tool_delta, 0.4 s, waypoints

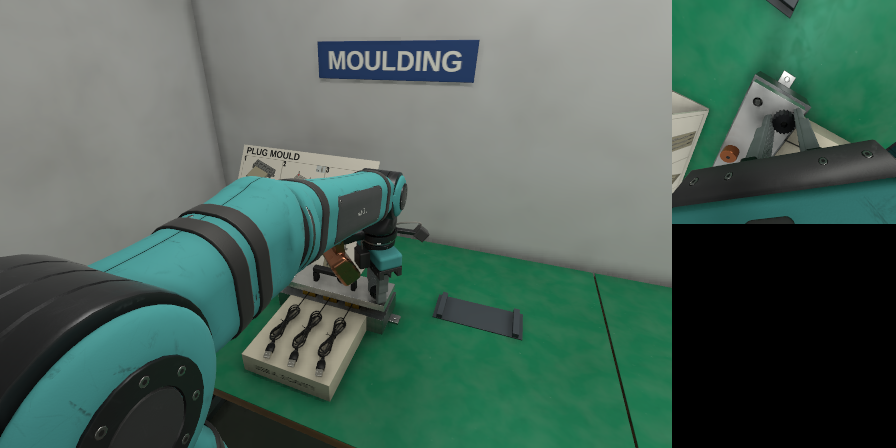R 69 501 613, 0 100 0, 34 0 -94, 28. Base. Camera 1382, -2 48 88, 100 3 0

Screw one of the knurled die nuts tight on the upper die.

R500500500500500572495 B500500500
